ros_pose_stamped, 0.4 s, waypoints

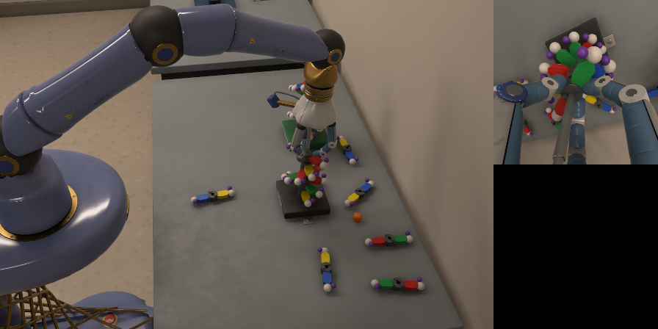R 634 74 932, -7 -7 -100, 82 57 -10, 18, tips 0 -20 146, 12 9 144, -12 10 144. Base. Camera 380 -711 1675, 11 72 -69, 99 -15 0
pose: {position: {x: 0.6344, y: 0.0736, z: 0.9321}, orientation: {x: -0.462, y: -0.886, z: 0.046, w: 0.015}}
gripper: {position: 0.0180}
thumb: {thumb_x: 0.0000, thumb_y: -0.0204, thumb_z: 0.1464}
index: {index_x: 0.0118, index_y: 0.0086, index_z: 0.1438}
middle: {middle_x: -0.0125, middle_y: 0.0099, middle_z: 0.1442}
base: {forward: 0.0000, left: 0.0000, turn_left: 0.000}

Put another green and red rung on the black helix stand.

pose: {position: {x: 0.6344, y: 0.0727, z: 0.9288}, orientation: {x: -0.462, y: -0.886, z: 0.046, w: 0.015}}
gripper: {position: 0.0035}
thumb: {thumb_x: 0.0000, thumb_y: -0.0104, thumb_z: 0.1424}
index: {index_x: 0.0139, index_y: 0.0036, index_z: 0.1435}
middle: {middle_x: -0.0156, middle_y: 0.0040, middle_z: 0.1442}
